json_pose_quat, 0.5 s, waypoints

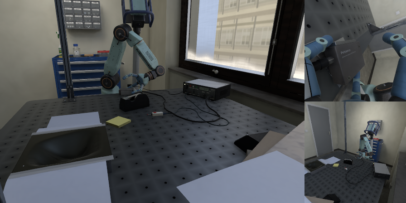R 267 80 50, 25 -91 -33, -80 -38 47, 108, tips 0 -56 147, 57 33 147, -54 35 147. Camera 1463 -157 338, -90 30 -30, 32 95 0
{"arm": {"position": [0.267, 0.080, 0.050], "rotation": [0.459, 0.752, -0.314, 0.354], "gripper": 0.108, "thumb": [0.000, -0.056, 0.147], "index": [0.057, 0.033, 0.147], "middle": [-0.054, 0.035, 0.147]}}

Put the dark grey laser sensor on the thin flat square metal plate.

{"arm": {"rotation": [0.458, 0.752, -0.313, 0.355], "gripper": 0.110, "thumb": [0.000, -0.057, 0.147], "index": [0.059, 0.034, 0.147], "middle": [-0.056, 0.036, 0.148]}}
